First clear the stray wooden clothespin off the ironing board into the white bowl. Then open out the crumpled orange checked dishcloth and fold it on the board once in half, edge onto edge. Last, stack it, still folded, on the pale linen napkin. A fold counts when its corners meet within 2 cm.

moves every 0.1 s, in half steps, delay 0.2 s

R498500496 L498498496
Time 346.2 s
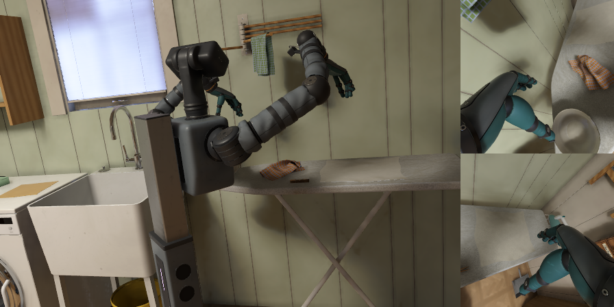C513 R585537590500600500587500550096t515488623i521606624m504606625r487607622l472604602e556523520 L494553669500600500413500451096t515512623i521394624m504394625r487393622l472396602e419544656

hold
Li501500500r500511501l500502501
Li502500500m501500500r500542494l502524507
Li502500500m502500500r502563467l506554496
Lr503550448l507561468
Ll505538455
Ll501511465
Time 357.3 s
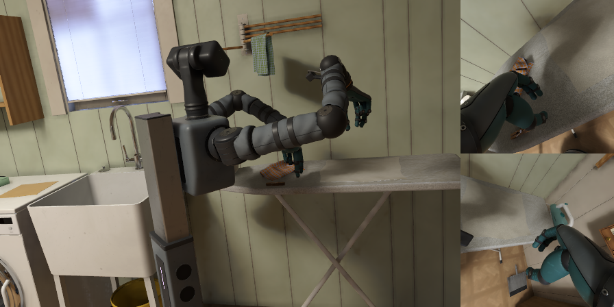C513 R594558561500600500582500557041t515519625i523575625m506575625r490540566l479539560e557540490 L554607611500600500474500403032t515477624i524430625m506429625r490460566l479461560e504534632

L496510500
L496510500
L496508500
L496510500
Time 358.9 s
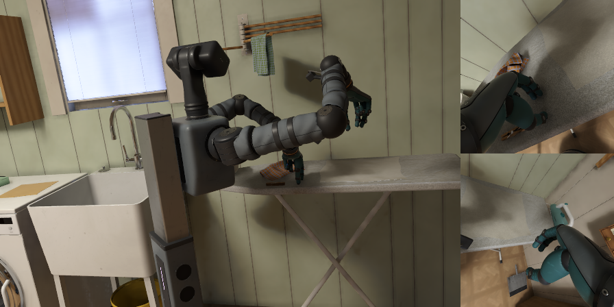C513 R594558561500600500582500557041t515519625i523575625m506575625r490540566l479539560e557540490 L554613611500600500475500403032t515477624i524430625m506429625r490460566l479461560e506538631

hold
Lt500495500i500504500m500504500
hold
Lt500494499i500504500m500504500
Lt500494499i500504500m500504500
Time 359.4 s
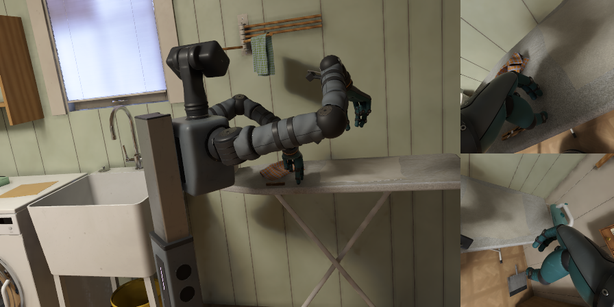C513 R594558561500600500582500557041t515519625i523575625m506575625r490540566l479539560e557540490 L554613611500600500475500403031t515476625i524431625m506430625r490460566l479461560e506538631

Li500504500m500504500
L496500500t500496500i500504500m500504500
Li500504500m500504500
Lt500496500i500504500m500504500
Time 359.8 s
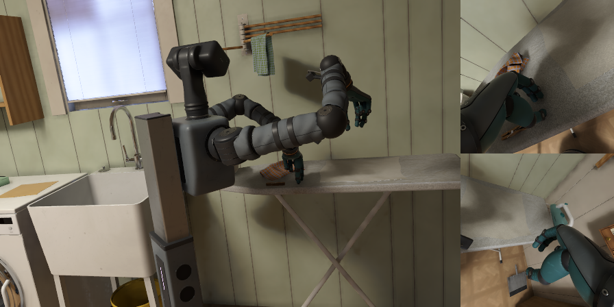C513 R594558561500600500582500557041t515519625i523575625m506575625r490540566l479539560e557540490 L554613611500600500475500403020t515471624i524436625m506436625r490460566l479461560e506538631

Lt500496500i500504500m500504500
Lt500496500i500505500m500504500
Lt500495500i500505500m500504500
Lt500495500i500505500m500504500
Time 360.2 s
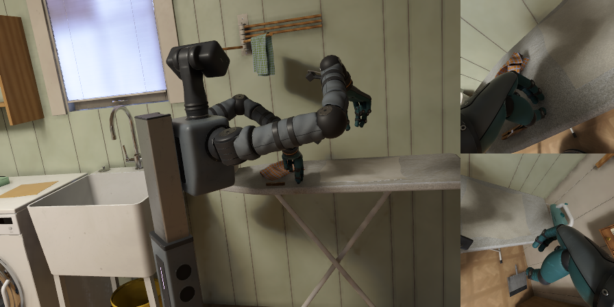C513 R594558561500600500582500557041t515519625i523575625m506575625r490540566l479539560e557540490 L554613611500600500475500403012t515468624i524441625m506441625r490460566l479461560e506538631

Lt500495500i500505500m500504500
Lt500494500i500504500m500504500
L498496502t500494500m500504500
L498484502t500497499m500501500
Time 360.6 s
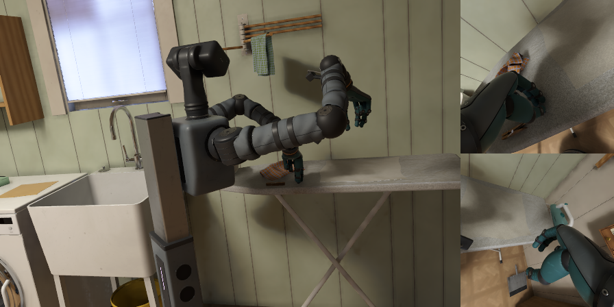C513 R594558561500600500582500557041t515519625i523575625m506575625r490540566l479539560e557540490 L554613611500600500475500403002t515464625i524447626m506446625r490460566l479461560e506538631

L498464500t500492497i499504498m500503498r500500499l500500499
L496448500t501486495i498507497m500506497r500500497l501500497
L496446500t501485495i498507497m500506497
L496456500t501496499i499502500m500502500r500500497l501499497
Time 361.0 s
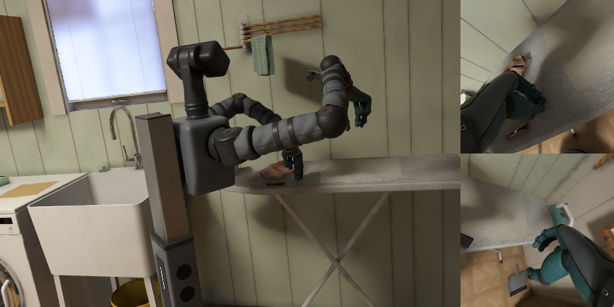C513 R594558561500600500582500557041t515519625i523575625m506575625r490540566l479539560e557540490 L554609611500600500475500403000t515459624i524450625m506449625r490460566l479461559e505536632

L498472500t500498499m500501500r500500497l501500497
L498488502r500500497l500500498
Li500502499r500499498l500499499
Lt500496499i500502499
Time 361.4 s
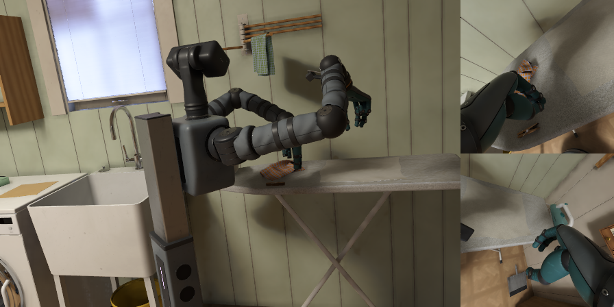C513 R594558561500600500582500557041t515519625i523575625m506575625r490540566l479539560e557540490 L554600611500600500475500403000t515458624i523449626m507449625r490460562l479461555e503531632

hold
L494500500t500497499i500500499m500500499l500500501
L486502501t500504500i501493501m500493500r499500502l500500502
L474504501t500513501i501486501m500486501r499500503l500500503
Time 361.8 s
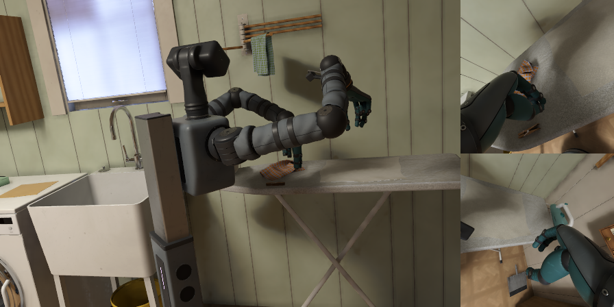C513 R594558561500600500582500557041t515519625i523575625m506575625r490540566l479539560e557540490 L554600611500600500475500403000t515459624i524450625m507450625r491459560l479460554e503531632

L460506501t500517500i500485500m500484501r500500504l500500503e488494512
L450508502i499488499m500488500r500500502e487492515
L442510500r500500502
L440512500t500502500l500501501
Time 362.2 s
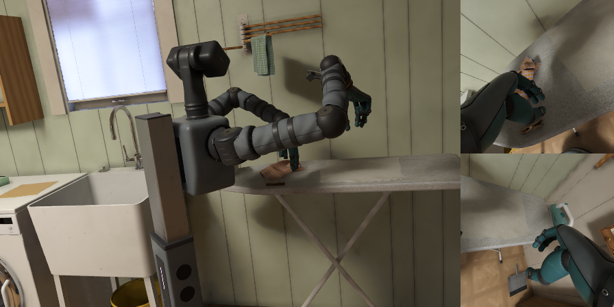C513 R594558561500600500582500557041t515519625i523575625m506575625r490540566l479539560e557540490 L549601611500600500475500403016t515469625i525438626m507437625r490459563l479460557e501530634

L442514502
L450516502500498502500r500501501
L464520501l501500501
L476520501
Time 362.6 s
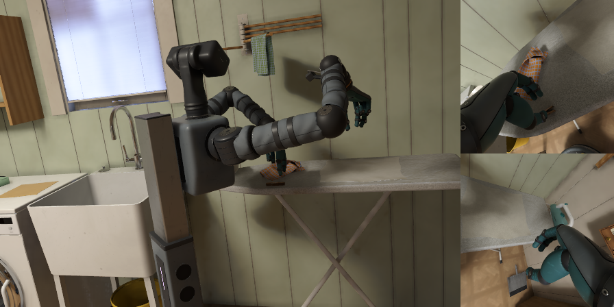C513 R594558561500600500582500557041t515519625i523575625m506575625r490540566l479539560e557540490 L536603611501600500475500403029t515475624i524432625m507431625r490459565l478461559e497530638

L486514501
L492508500
hold
hold
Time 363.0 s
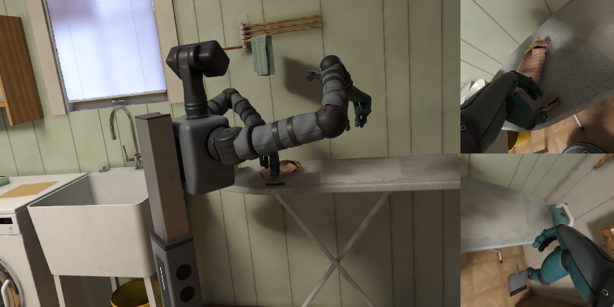C513 R594558561500600500582500557041t515519625i523575625m506575625r490540566l479539560e557540490 L531607611500600500476500403029t515475624i524431625m507431625r490460566l479461560e497532640

hold
L498506500
L498514500
L498518500
L498518500
